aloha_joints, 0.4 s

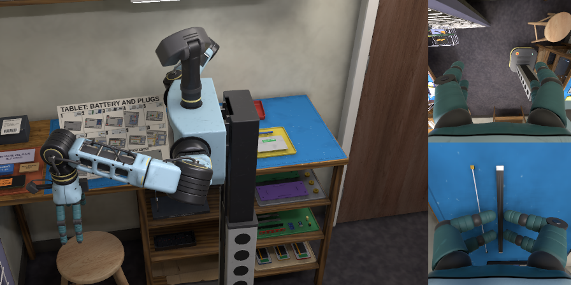R joints 72 121 -127 82 -66 42 34, 56 -667 856, 0 0 -100, -5 100 0, 10, tips 19 -13 109, 19 14 109, -19 13 109, -19 -13 109. L joints -1 121 20 96 124 -103 106, 387 409 1288, 0 0 -100, 0 -100 0, 112, tips 19 66 131, 19 -66 131, -19 -66 131, -19 66 131. Torso joints 788. Base. Camera 177 1414 2227, -11 -80 -59, -99 13 1
[-0.015, 2.107, 0.353, 1.676, 2.157, -1.802, 1.847, 1.00, 0.019, 0.066, 0.131, 0.019, -0.066, 0.131, -0.019, -0.066, 0.131, -0.019, 0.066, 0.131, 1.263, 2.105, -2.214, 1.423, -1.157, 0.725, 0.598, 0.09, 0.019, -0.013, 0.109, 0.019, 0.014, 0.109, -0.019, 0.013, 0.109, -0.019, -0.013, 0.109, 0.788, 0.000, 0.000, 0.000]

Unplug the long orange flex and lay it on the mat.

[-0.015, 2.107, 0.353, 1.675, 2.157, -1.801, 1.847, 1.00, 0.019, 0.066, 0.131, 0.019, -0.066, 0.131, -0.019, -0.066, 0.131, -0.019, 0.066, 0.131, 1.208, 2.103, -2.136, 1.471, -1.186, 0.744, 0.665, 0.01, 0.019, -0.010, 0.107, 0.019, 0.009, 0.106, -0.019, 0.008, 0.106, -0.019, -0.008, 0.106, 0.788, 0.000, 0.000, 0.000]
